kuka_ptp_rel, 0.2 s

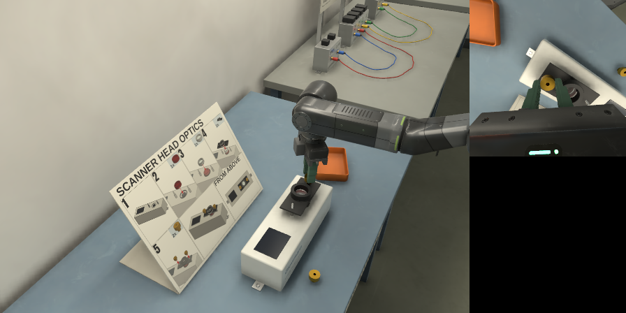R joints -9 41 51 0 88 144, 667 33 943, 0 0 -100, -71 70 0, 26. Torso joints 291. Base. Camera 287 805 1666, 50 -61 -62, -79 -62 -3

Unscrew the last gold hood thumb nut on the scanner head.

PTP_REL {A1 0.03, A2 0.16, A3 -0.27, A4 0.11, A5 0.13, A6 -25.59}
GRIP(0.0)
